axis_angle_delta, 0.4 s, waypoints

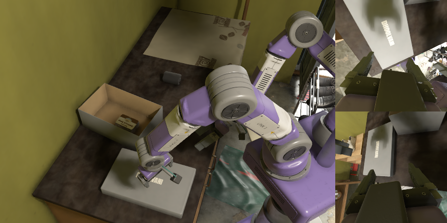R 278 291 148, 17 71 -68, 79 -51 -33, 94. L 202 503 169, 22 -18 -96, 23 -95 23, 94. Camera -306 718 1082, 60 -30 -74, -45 -90 0

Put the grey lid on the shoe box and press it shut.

right position: -3.7 6.3 -4.2; rotation: 0.59 -0.48 0.65 8.3
left position: -5.4 0.2 -5.9; rotation: -0.51 -0.19 -0.84 3.7
